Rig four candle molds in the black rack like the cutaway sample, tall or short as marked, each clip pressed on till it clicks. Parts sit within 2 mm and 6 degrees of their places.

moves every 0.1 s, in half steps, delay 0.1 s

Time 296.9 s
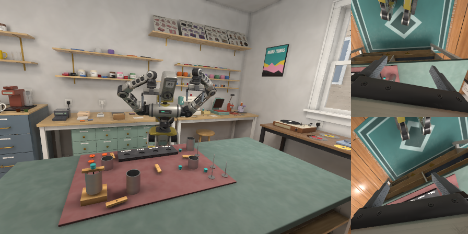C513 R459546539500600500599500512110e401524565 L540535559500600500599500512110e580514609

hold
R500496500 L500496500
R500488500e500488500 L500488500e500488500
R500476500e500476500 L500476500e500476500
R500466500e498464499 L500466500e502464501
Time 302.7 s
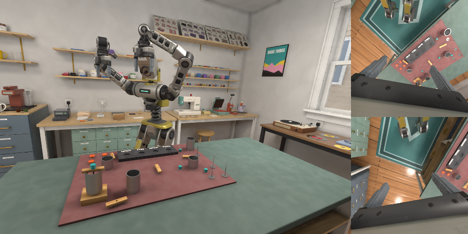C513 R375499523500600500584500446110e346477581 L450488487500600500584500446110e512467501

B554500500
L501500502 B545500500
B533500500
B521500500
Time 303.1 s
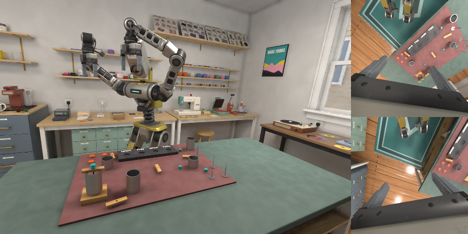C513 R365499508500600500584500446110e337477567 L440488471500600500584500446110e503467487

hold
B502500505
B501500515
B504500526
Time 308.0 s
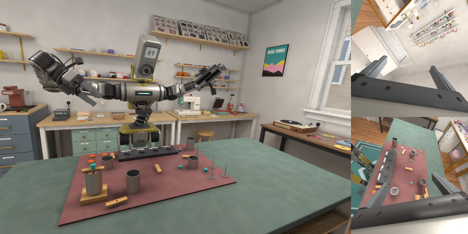C513 R423524408577561519551461423110e347510456 L535493406493505400568427491110e558493530

R455558490531536508500 L446488533448542431500
R458560501532534512500 L446500548449540427500
R466558510529528516500 L445512560449538425500
R473552516526522517500 L447528569452536423500
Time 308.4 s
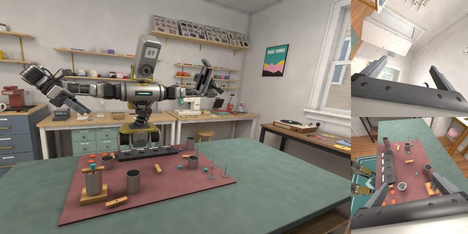C513 R414536407577563513529484406110e340515462 L523492414459483410520403509110e564512531

R483538516519516515500 L454546575454536422500
R490524514511512513500 L461558579457536419500
R496514509506506510500 L474574582460536417500
R499508504505502505500 L488586584462534416500e510500540
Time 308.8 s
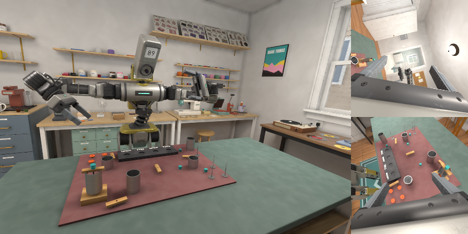C513 R411544410571569513519498402110e337516465 L514502430429490430471414542110e567523536

R499504502 L507600583466534415500e509492544
L524604581471532414500
L543602573478530418500
L555592566485526424500
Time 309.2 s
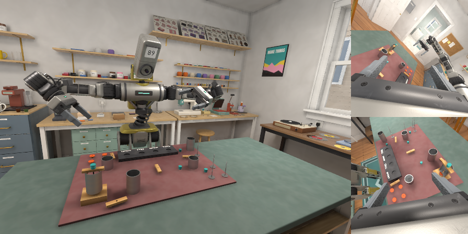C513 R411544410571570514519500402110e337516465 L516523447419525447442456568110e569522546

L563578558491522432500
L563566552493518440500
L557550542498512452500
L547536533501510463500
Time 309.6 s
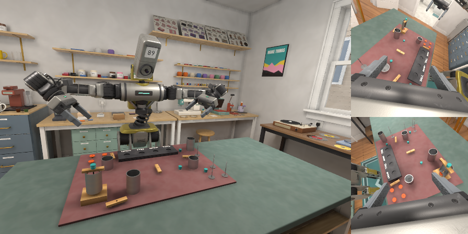C513 R411544410571570514519500402110e337516465 L531540460433560456440492580110e569520555

L533522523500506475500
L523514514500504484500
L514508510
L507504504501502496500
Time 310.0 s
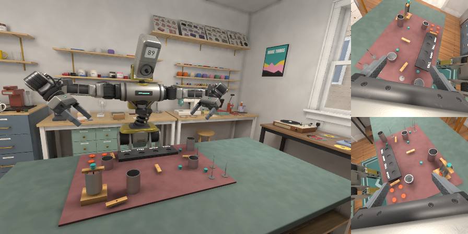C513 R411544410571570514519500402110e337516465 L536544464440569458442500582110e569520557

L502502501501500498500
hold
hold
hold
R503520511500502500492 L505518503504500493486
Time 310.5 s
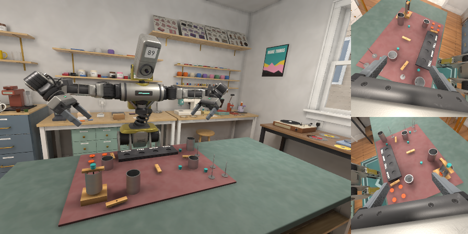C513 R411544410571570514519500402110e337516465 L537544464441569459442500582110e569520557

R506544524499502502474 L511542507510498484460
R510576540499502504500 L515574512519496474462
R515598552499502504482 L521596516525496467466e499498489
R516610558499504504500 L523598516526496465500
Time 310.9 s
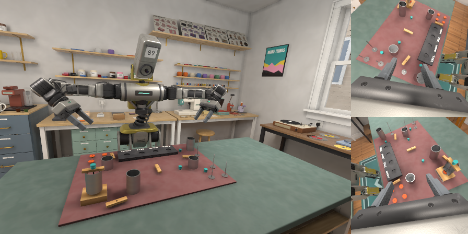C513 R413556417569571512518500402070e333520470 L539556466452581465441500581049e569520556

R515610560499504504484 L521584514523494469492
R516608558501504504500 L515562512516496477500
R515598554501504504493 L511540507510498486497
R512574540499502504500 L505522503506498491500
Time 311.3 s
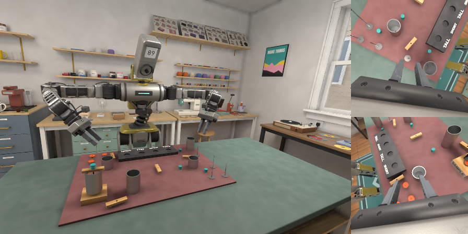C513 R416577427568573511515500401050e330523473 L543571468469592476439500579029e569521553

R507548527e501500498 L504512501505500495500
R504526516499500502500 L502504501502500499500
R502514507
hold
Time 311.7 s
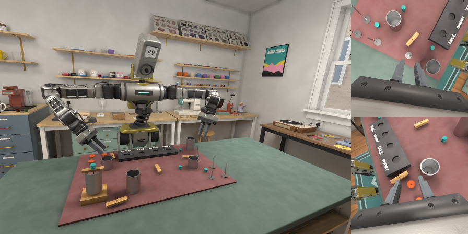C513 R418588434567574509514500401043e330523474 L544574469473594479439500579026e569520551

R500502500500500500503
L500500500
R500500500500502500497
hold
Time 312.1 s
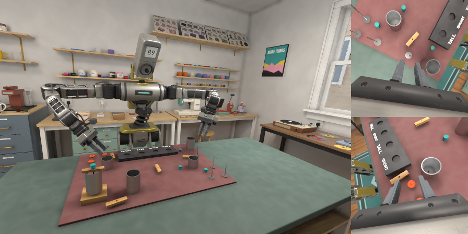C513 R418589434566574510514500401046e330523473 L544574469473594479438500579026e569521552

R500498500500500500500
hold
hold
hold
L495514497
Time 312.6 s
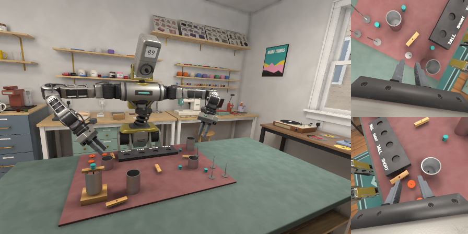C513 R418589434566574509514500401042e330523474 L544574469473594479438500579026e569521552

L488528491
L483538487
L483538487
L488530491
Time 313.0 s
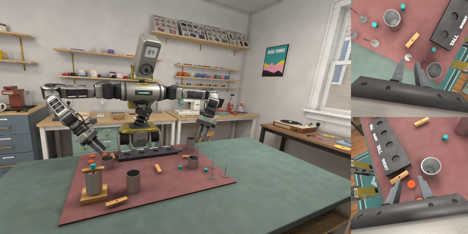C513 R418589434566574509514500401042e330523474 L542579467473594479438500579026e569522550

L491520494
L495512497
L497508497500500500474
L499504498
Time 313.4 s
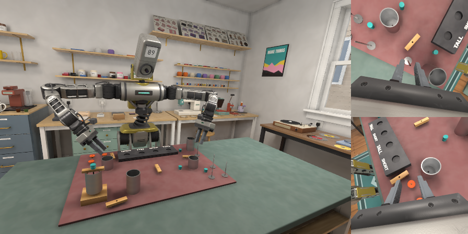C513 R418589434566574509514500401042e330523474 L539584466473594479438500579026e569524547

hold
hold
L500498500
L500482500
L493462502
